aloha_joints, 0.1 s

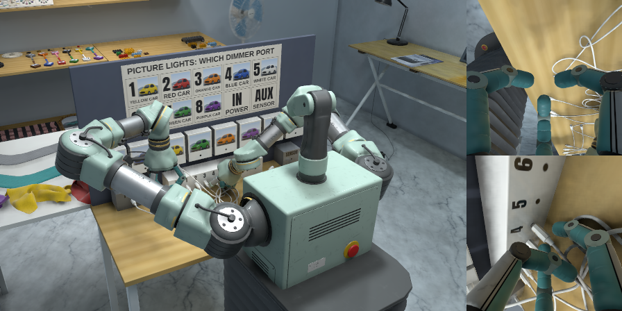R joints 105 19 -131 106 -159 62 116, 623 -83 37, 70 9 -71, -70 30 -65, 31, tips 0 29 102, 18 10 147, -19 11 147. L joints 120 43 -108 114 -101 102 45, 436 203 187, 0 0 -100, 98 17 0, 28, tips 0 22 132, 19 -11 133, -19 -11 132. Torso joints 281. Base. Camera -667 623 924, 76 -45 -47, -51 -86 0
[2.092, 0.751, -1.878, 1.985, -1.768, 1.787, 0.778, 0.20, 0.000, 0.022, 0.132, 0.019, -0.011, 0.133, -0.019, -0.011, 0.132, 1.830, 0.337, -2.289, 1.854, -2.775, 1.085, 2.021, 0.22, 0.000, 0.029, 0.102, 0.018, 0.010, 0.147, -0.019, 0.011, 0.147, 0.281, 0.000, 0.000, 0.000]

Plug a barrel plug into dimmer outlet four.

[2.096, 0.751, -1.877, 1.983, -1.766, 1.791, 0.774, 0.20, 0.000, 0.022, 0.132, 0.020, -0.010, 0.133, -0.019, -0.011, 0.132, 1.830, 0.388, -2.254, 1.849, -2.668, 0.972, 1.894, 0.22, 0.000, 0.029, 0.102, 0.018, 0.009, 0.147, -0.019, 0.011, 0.147, 0.279, 0.000, 0.000, 0.000]
